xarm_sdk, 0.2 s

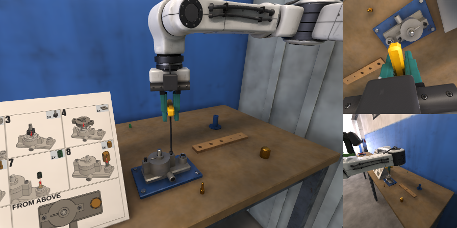R 753 238 194, 0 0 -100, 26 97 0, 20. Base. Camera 356 364 364, 88 -29 -37, -31 -95 -2
arm.set_servo_cartesian([753.1, 237.8, 194.1, -179.8, 0.0, 164.9])
arm.set_gripper_position(179)
base.move(0.0, 0.0, 0.0)

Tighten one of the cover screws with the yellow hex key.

arm.set_servo_cartesian([753.8, 236.7, 194.0, -179.9, -0.5, 192.7])
arm.set_gripper_position(1)
